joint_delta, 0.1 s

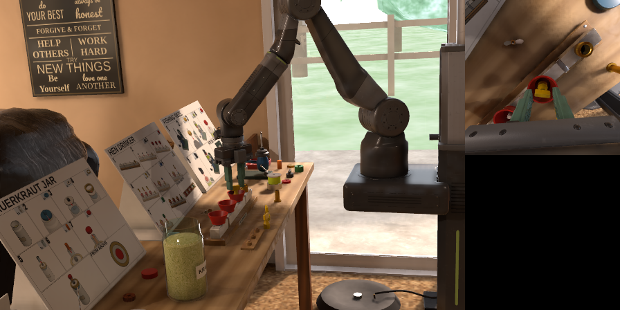R joints -33 43 95 0 42 68, 483 192 898, 0 0 -100, -57 -82 0, 33. Torso joints 492. Base. Camera -114 1857 1409, 33 -92 -23, -94 -32 -7

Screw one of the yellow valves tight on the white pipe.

R501500500500500229500 B500500500
